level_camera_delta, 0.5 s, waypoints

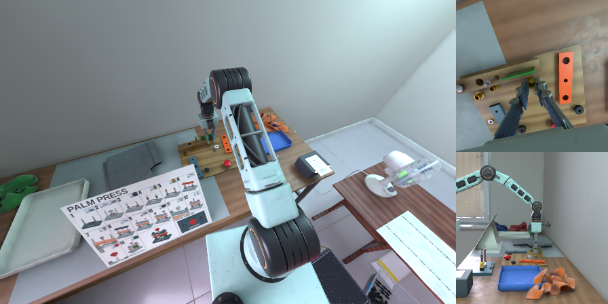R -105 671 642, 0 100 0, 93 0 37, 19. Base. Camera 736, 0 78 63, 100 0 0

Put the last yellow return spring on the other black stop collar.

R515405488500500500481
